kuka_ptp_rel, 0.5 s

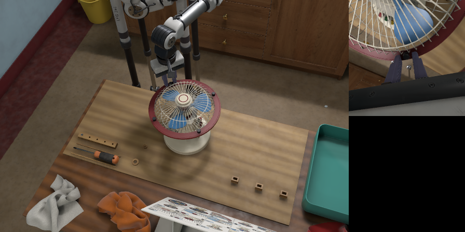R joints -97 107 76 125 -111 -91 -66, 561 191 217, 1 0 -100, 58 -81 0, 23. Torso joints 678. Base. Camera 1413 462 1297, -54 -17 -83, -19 98 -8

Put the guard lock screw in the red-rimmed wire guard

PTP_REL {A1 10.99, A2 1.75, A3 -3.51, A4 2.33, A5 -3.80, A6 -1.19, A7 -5.06}
GRIP(29.4)
